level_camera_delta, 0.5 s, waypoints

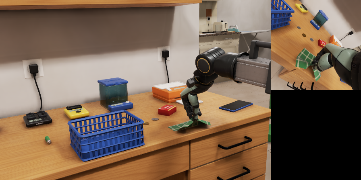R 188 327 904, 16 99 5, -45 3 89, 0, tips 14 39 125, 22 52 126, 4 49 125, -12 47 122. Camera 376, -1 24 97, 100 5 0

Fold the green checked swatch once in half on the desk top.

R485505530459500479500t502511497i499492497m500499499
